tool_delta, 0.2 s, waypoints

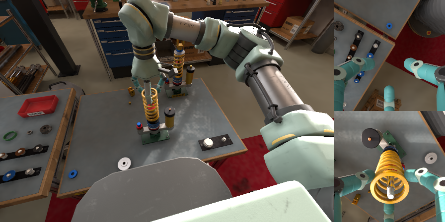R -61 343 370, 0 100 1, -84 1 -55, 53, tips 0 -33 146, 30 17 146, -31 17 146. L -438 235 136, 0 100 0, 96 0 -28, 52, tips 0 34 147, 29 -17 147, -29 -17 146. Base. Head -13 50. Camera 1365, 0 77 64, 100 0 0

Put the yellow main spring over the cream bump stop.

R500500504500500500485t500508498i487495496m514494495 L500500500501499501499t500500500i500500500m500500500 B500500501
